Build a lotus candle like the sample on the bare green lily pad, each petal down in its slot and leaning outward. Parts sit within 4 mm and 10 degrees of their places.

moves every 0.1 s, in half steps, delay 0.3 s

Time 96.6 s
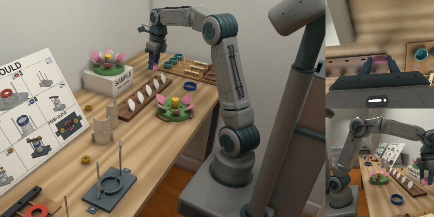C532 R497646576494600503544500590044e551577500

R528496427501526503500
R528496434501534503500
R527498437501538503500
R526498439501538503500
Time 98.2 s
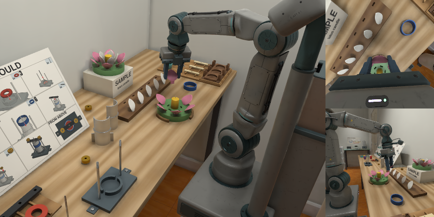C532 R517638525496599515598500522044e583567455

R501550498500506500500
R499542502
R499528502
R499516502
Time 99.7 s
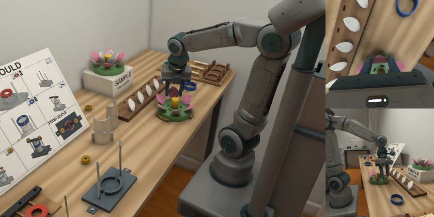C532 R519653520498599517600501507044e582567455

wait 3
R502502501
hold
R499504502
R498504499
R500506500
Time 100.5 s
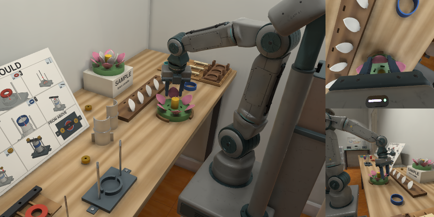C532 R519654521498599517600501507044e582567455

R500508500
R500508500
R500508500
R500506500
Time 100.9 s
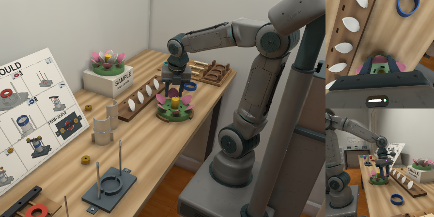C532 R519655521498599517600500507044e581567455

R500506500
hold
hold
hold
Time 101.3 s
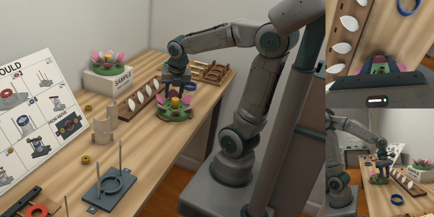C532 R519656521498599517600501507044e581567456

R500500500500500500514
R500500500500500500507
hold
hold
hold
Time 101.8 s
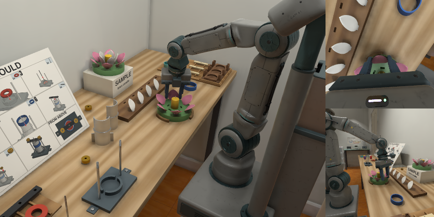C532 R519657521498599517600501507052e581567456

hold
R500492500
R500482500
R500468500
R500458500500502500500
R500446500498504499500
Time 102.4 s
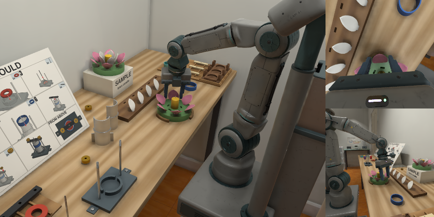C532 R519655521498599517600500507051e581567455

R498442506494510498496
R484450524490518494500
R468466543485526490496
R453486559483530489500
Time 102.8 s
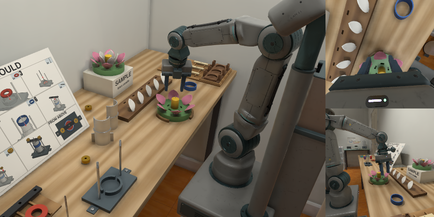C532 R519645521499599516600500503047e583567454

R447496563485532488496
R446502567485530488500
R446502567486530486496
R447506563488530487500
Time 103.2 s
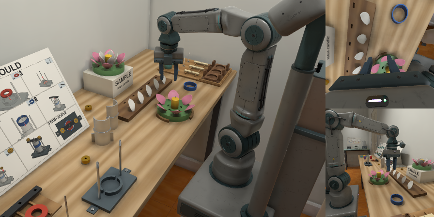C532 R511640531509600504598492484039e569567470

R453514555491528486496
R474532535492524488500
R497548514494520489496
R509550499496512494500
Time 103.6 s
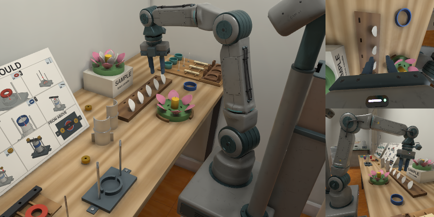C532 R500641544518598492591480465031e553573489

R510544495
R508530497
R505514498
R503506499
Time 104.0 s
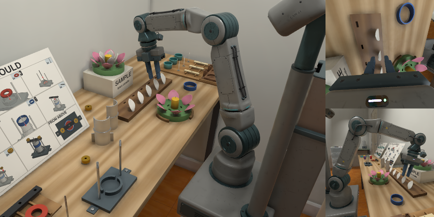C532 R500651545522597486587474457027e549575494

hold
R501502498
hold
hold
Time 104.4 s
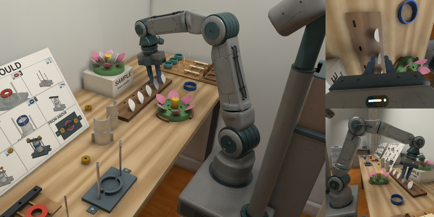C532 R501653545522597487587475457027e549575494

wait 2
R500500500500500500496
hold
R500500500500500500496
hold
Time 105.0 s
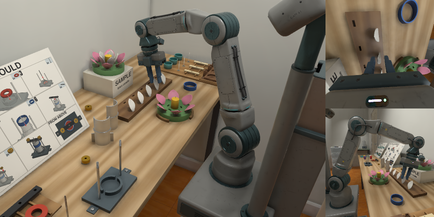C532 R501653545522597487587475457023e549575494

R500500500500500500496
hold
R500500500500500500496
hold
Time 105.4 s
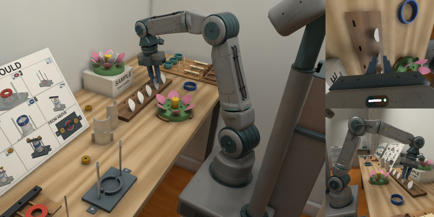C532 R501653545522597487587475457015e549575494

R500500500500500500497
hold
R500500500500500500497
hold
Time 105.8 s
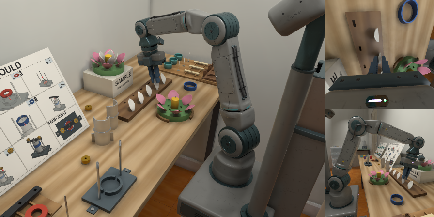C532 R501653545522597487587475457006e549575494

hold
hold
hold
R500502500500500500506
hold
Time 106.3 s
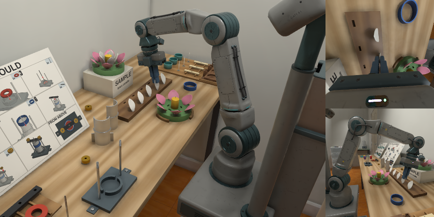C532 R501653545522597487587474457004e549575494

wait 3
R500494500
R500484500
R500470500
R500458500
R500444500
R501434496
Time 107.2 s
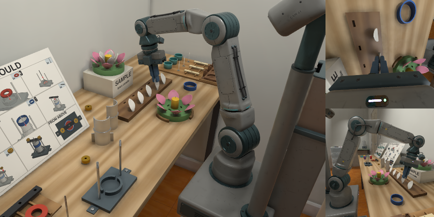C532 R501650545522597487587474457004e549575493

R506432479
R514440458
R522460431
R530484411
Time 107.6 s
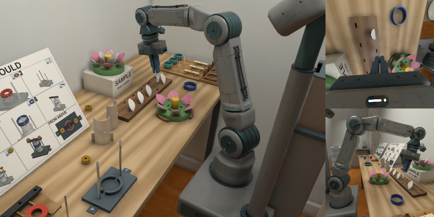C532 R502637543522597487587474457004e551573491

R532498401
R532502401
R529508408
R525518420
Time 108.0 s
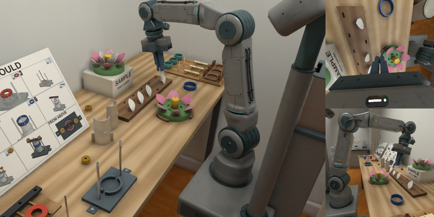C532 R507632526522597487587475457004e561569479

R515536450
R506552479
R500556496
R499548497
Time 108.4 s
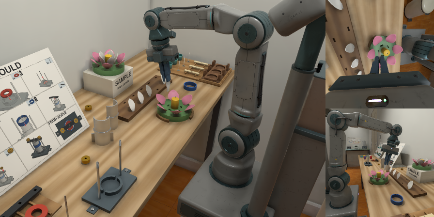C532 R512636510522597487587474457004e569567469

R501532498
R500518500
R500508500
R500504500
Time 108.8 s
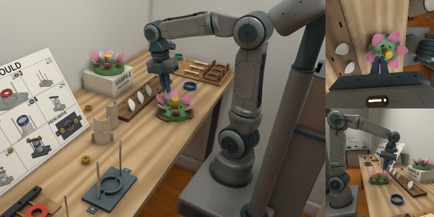C532 R512646510522597486587474457004e568567470

R501502498
hold
hold
R500500500
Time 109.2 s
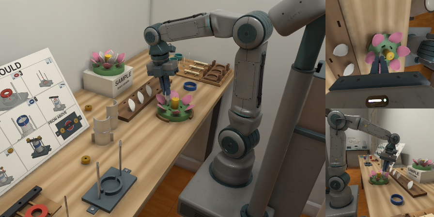C532 R512647509522597487587474457004e568567470

hold
hold
R500502500
R501502498
R503502497
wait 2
R500500500
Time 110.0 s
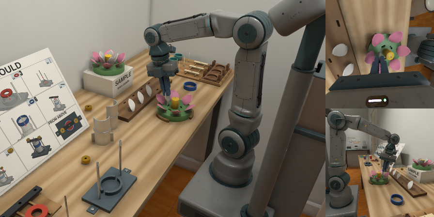C532 R512648509522597487587474457004e568567469

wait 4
R503502499
hold
R500504500
R500506500
R500508500
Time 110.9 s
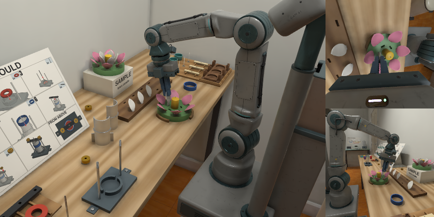C532 R513648509522597487587474457004e568567469

R500506500
R498506499
R498508499
R501506498
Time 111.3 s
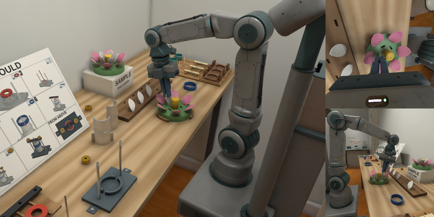C532 R513649509522597487587474457004e568567469

R501504498
hold
hold
R500500500500500500514
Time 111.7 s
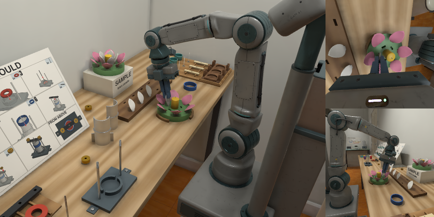C532 R513650509522597487587474457004e568567470

R500500500500500500510
hold
hold
hold
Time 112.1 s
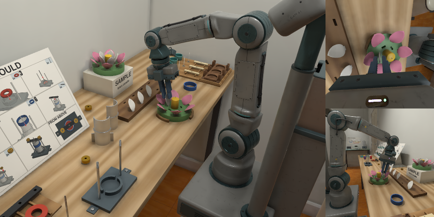C532 R513651509522597487587474457015e568567470

hold
R497492501
R495484502
R492470505
R489460511
R487456527
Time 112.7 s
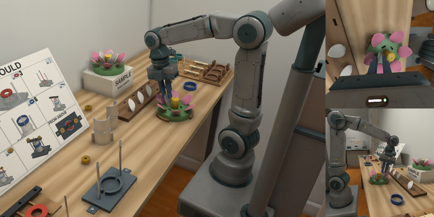C532 R512650509522597487587474457014e568567470

R486462546500500500503
R489478573
R493494594500500500506
R493502607
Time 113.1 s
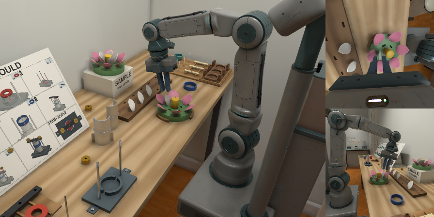C532 R510642513522597487587474457014e566567472

R489504610500500500504e460518568
R488502609e463524573
R490502608
R491502606
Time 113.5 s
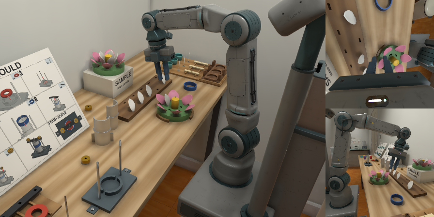C532 R508640532522597487587474457024e558570484

R494506598
R501528569
R508548533502500501503
R514554508
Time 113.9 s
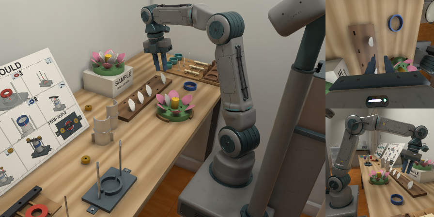C532 R506640554522597486587474457024e550576499

R511546498
R506530496
R503516497
R503508499
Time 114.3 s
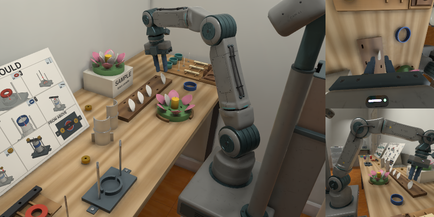C532 R508649561522597487587475457027e549578502

R503504499
R501502498
hold
hold
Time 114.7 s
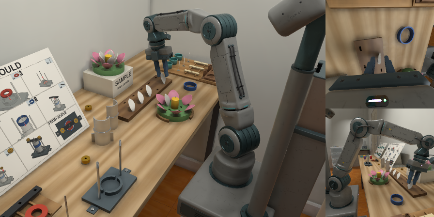C532 R509653560522597487587475457027e549578501

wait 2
R500500500500500500496
hold
R500500500500500500496
hold
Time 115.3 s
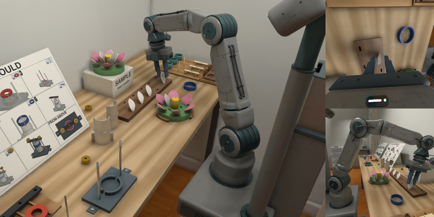C532 R509653560522597487587475457023e550578501

R500500500500500500496
hold
R500500500500500500496
hold
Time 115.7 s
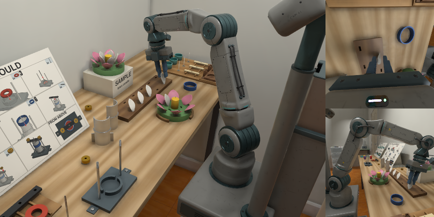C532 R509653560522597487587475457015e550578501

R500500500500500500497
hold
R500500500500500500497
hold
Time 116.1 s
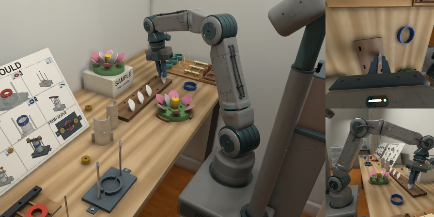C532 R509653560522597487587475457006e550578501

hold
hold
hold
R499500502500500500506
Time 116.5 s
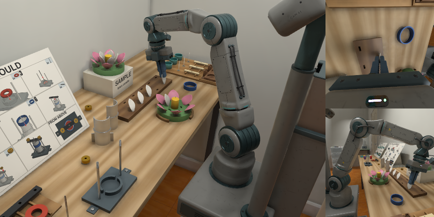C532 R509653560522597487587474457004e549578501

hold
hold
R500500500
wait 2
R500492500
R499484502
R499472502
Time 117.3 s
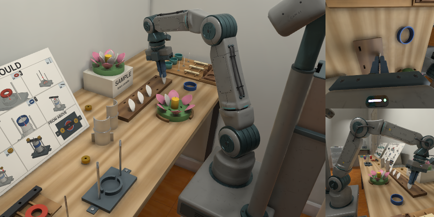C532 R509653560522597487587474457004e549578501

R500462500
R501450498
R501442498500502500500
R499444497500512500500
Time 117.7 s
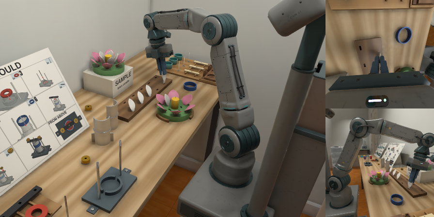C532 R509648560522597487587475457004e550577501

R500450496501524503500
R501462486503532503500
R506472472503536503500
R508484462501536503500
